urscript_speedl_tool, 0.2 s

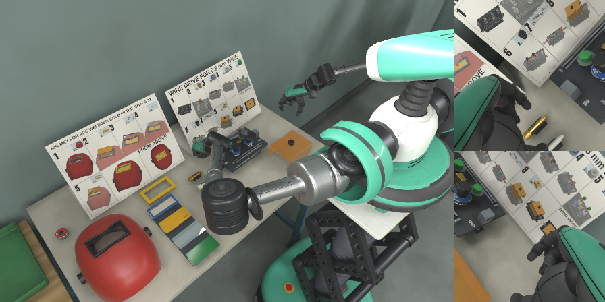R 258 880 1043, 0 100 0, -90 0 43, 32, tips 15 14 124, 15 79 125, 6 44 74, -10 40 66, -21 39 59. L -65 907 798, 1 100 -1, 48 -1 -88, 34, tips 16 -13 124, 15 -80 126, 6 -44 74, -10 -41 66, -22 -39 59. Base. Camera 1032, 0 73 68, 100 0 0

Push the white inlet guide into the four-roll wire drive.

speedl(in_tool([0.000, 0.000, 0.000, 0.00, 0.00, 0.00]), a=5) # right
rq_move(169) # right
set_thumb([0.000, 0.000, 0.000]) # right
set_index([0.000, 0.000, 0.000]) # right
set_middle([0.000, 0.000, 0.000]) # right
set_ring([0.000, 0.000, 0.000]) # right
set_little([0.000, 0.000, 0.000]) # right
speedl(in_tool([-0.179, 0.044, 0.141, -0.02, 0.03, -0.79]), a=5) # left
rq_move(164) # left
set_thumb([0.000, 0.000, 0.000]) # left
set_index([0.000, 0.000, 0.000]) # left
set_middle([0.000, 0.000, 0.000]) # left
set_ring([0.000, 0.000, 0.000]) # left
set_little([0.005, 0.000, 0.003]) # left
set_base([0.000, 0.000, 0.00])
